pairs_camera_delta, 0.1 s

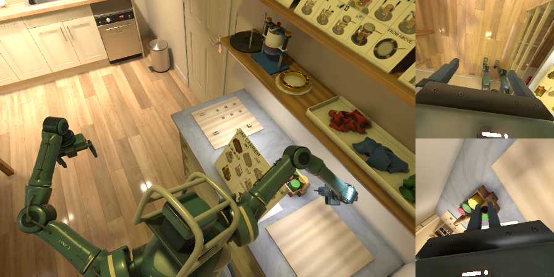R 567 262 1236, -7 13 99, -2 99 -13, 14. L -523 86 1012, -1 62 79, 91 -33 27, 110. Base. Camera 1274, 1 -62 -79

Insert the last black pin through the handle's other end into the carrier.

R: position x=-1 y=+21 z=+13 rotation rx=-0.9 ry=-2.3 rz=+13.8 grip=-14 | L: position x=+0 y=+0 z=+0 | base forward=+0 left=+0 turn_left=+0.0
